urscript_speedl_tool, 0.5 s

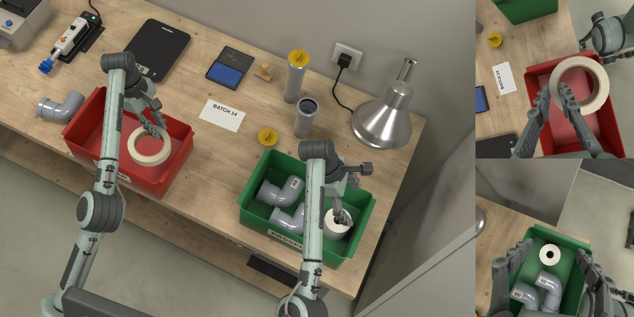R 309 1184 472, 48 86 -15, -29 0 -96, 88. L -183 1201 687, 27 95 -16, -50 0 -87, 19. Camera 1376, 2 89 45, 100 -2 0

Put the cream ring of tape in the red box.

speedl(in_tool([0.000, 0.000, 0.000, 0.00, 0.00, 0.00]), a=5) # right
rq_move(61) # right
speedl(in_tool([-0.039, -0.007, -0.005, 0.02, -0.01, -0.08]), a=5) # left
rq_move(235) # left
